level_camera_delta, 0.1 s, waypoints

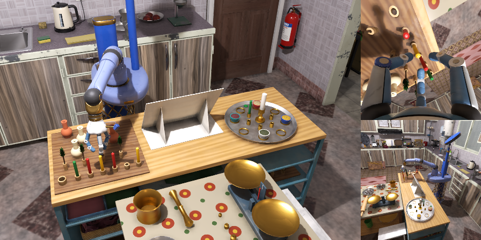R -364 1017 1161, 2 97 -24, -60 -18 -78, 39, tips 0 -27 146, 24 14 146, -24 14 146. Base. Camera 1176, 0 59 81, 100 0 0

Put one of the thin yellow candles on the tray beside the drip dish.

R496513499499499500495t500502501i499499501m502499501 B500500500
